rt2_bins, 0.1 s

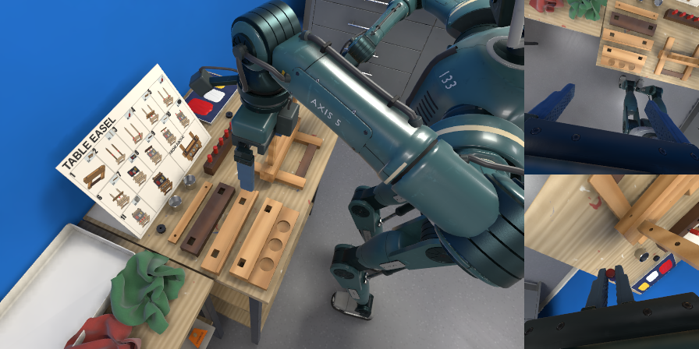R 417 -193 140, 48 9 -87, 45 83 33, 13. L 375 373 489, 0 0 -100, 0 -100 0, 110. Base. Camera 248 690 921, 21 -53 -82, -92 -39 1

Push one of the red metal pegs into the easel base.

0 121 133 125 119 121 138 255 128 128 128 128 128 128 0 128 128 128
